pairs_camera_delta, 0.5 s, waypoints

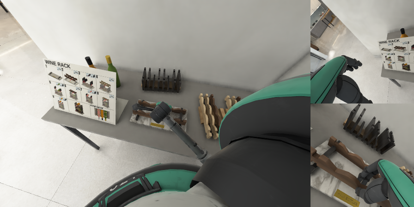R 20 71 614, -4 62 78, 22 -76 61, 8, tips 16 35 124, 24 58 125, 6 58 125, -10 43 56, -22 42 51. L -527 -94 161, -3 60 80, 45 72 -53, 96, tips 15 12 123, 21 -106 124, 4 -106 125, -13 -107 122, -28 -104 102. Base. Head -27 50. Camera 602, 3 -60 -80

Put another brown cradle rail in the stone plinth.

R: position x=-1 y=+14 z=+17 rotation rx=+0.5 ry=+0.0 rz=+0.0 grip=-8 thumb thumb_x=+2 thumb_y=+12 thumb_z=-4 index index_x=-1 index_y=-5 index_z=-2 middle middle_x=+0 middle_y=-6 middle_z=-3 ring ring_x=+0 ring_y=+0 ring_z=+0 little little_x=+1 little_y=-1 little_z=+1 | L: position x=+0 y=+0 z=+0 | base forward=+0 left=+0 turn_left=+0.0 | head pan=+0.1 tilt=+0.0
